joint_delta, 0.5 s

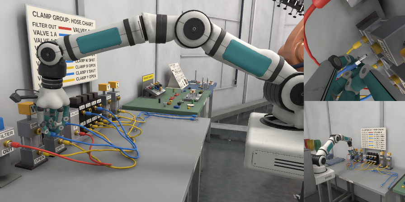R joints -25 54 50 -6 66 110, 750 297 135, 17 -2 -98, 11 -99 4, 13, tips 0 -13 148, -20 6 93, 8 12 149, -9 13 149, 12 4 124. Torso joints 670. Base. Camera 159 806 393, 40 -89 -22, -91 -41 1

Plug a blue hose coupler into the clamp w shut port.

R502505491506504496487t500505498i500500500m499497499r500497499l500500500
